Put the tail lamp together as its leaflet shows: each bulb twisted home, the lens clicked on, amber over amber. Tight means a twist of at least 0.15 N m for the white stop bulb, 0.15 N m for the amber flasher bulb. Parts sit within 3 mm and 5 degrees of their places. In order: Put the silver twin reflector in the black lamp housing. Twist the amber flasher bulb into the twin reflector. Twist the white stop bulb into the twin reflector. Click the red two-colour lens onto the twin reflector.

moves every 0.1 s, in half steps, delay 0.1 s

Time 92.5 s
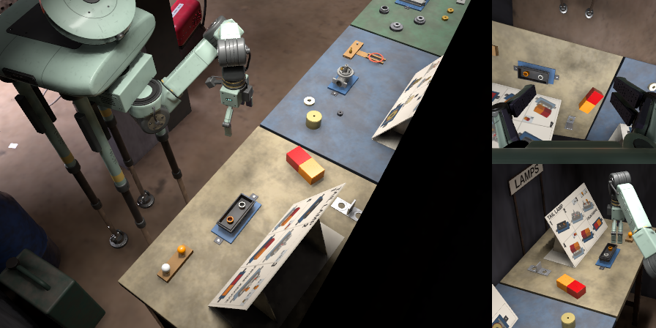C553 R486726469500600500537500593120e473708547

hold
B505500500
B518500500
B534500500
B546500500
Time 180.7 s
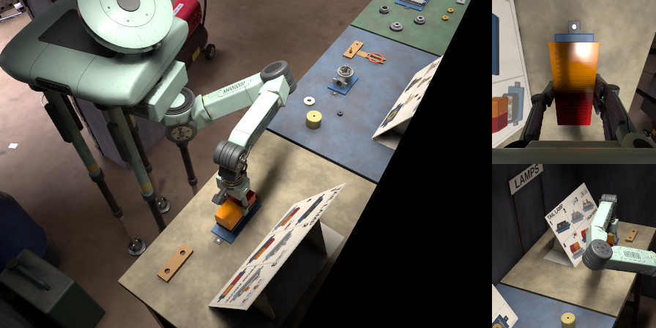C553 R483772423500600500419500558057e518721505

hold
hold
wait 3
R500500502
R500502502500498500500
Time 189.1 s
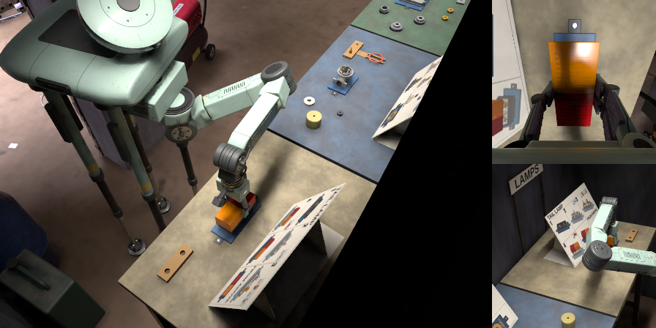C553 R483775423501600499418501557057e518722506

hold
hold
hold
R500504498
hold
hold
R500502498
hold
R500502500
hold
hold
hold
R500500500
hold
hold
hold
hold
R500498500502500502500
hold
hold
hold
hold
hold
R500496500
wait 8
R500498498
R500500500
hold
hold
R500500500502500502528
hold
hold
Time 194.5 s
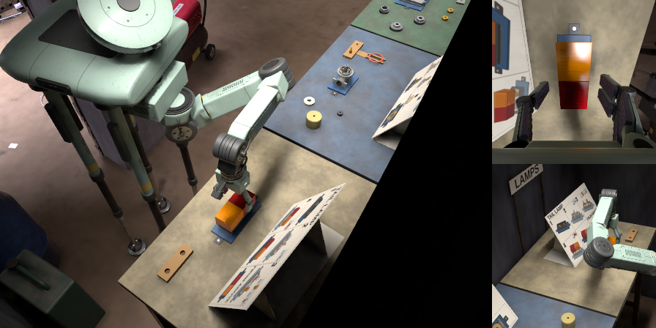C553 R483764423500600500418500557085e517717506

R516456533
R518462541
R518472545
R520480545
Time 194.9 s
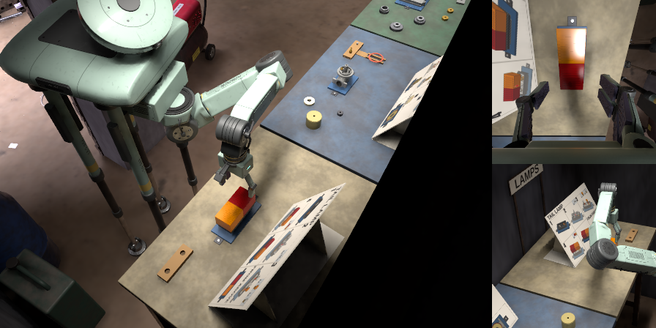C553 R486754430500600500418500557085e515716513

R522484547
R524486549
R527488553
R529490555e479504557
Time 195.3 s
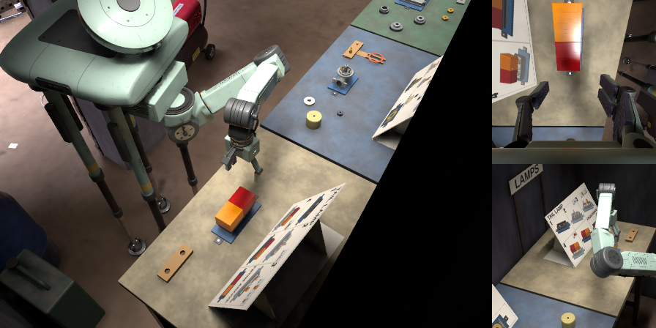C553 R491750441500600500418500557085e513719523

R529492553e469492562
R526494549e475502553
R522498545e482512543
R518500537e478502539
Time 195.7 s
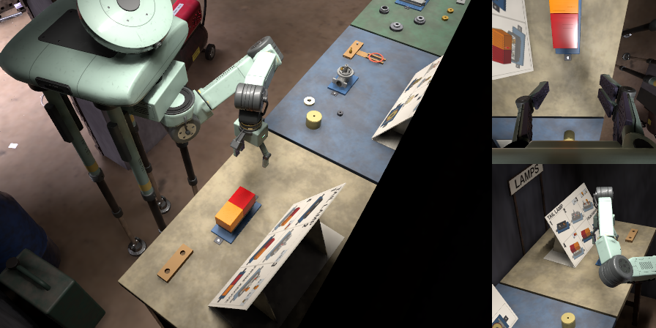C553 R497748452500600500418500557085e508720536

R511500527e474490533
R505500518e479488523
R504500510e489494513
hold
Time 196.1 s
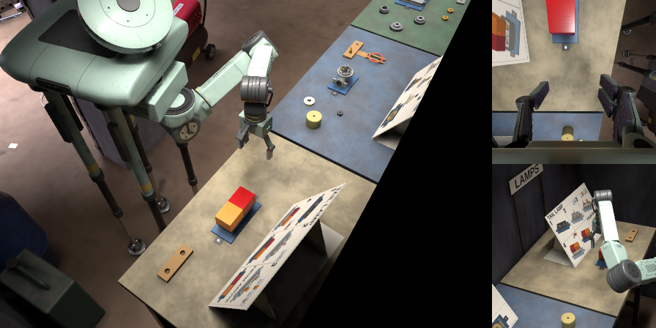C553 R500748459500600500418500557085e503719543

R500500500
hold
hold
hold
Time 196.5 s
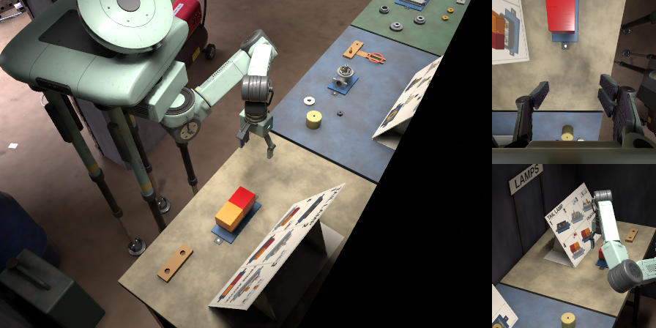C553 R500748459500600500418500557085e503719543

hold
hold
hold
hold
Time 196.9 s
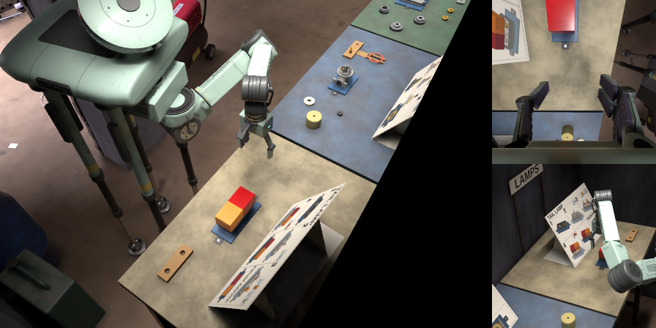C553 R500748459500600500418500557085e503719543

hold
hold
